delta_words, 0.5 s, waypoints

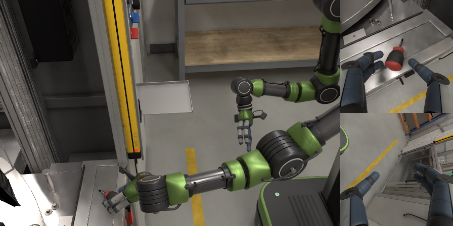R 270 947 970, -9 44 -89, -37 -85 -38, 72, tips 0 -45 146, 12 44 146, -12 44 146. L -188 825 635, -70 67 24, 45 16 88, 52, tips 0 34 145, 12 -35 146, -12 -35 146. Camera 1645, -2 63 78, 100 3 0

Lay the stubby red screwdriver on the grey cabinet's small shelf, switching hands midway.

R right 0 open 1t500500500i500500500m500500500 L down 1 tipaway 0 close 12t500493501i500507501m500507501
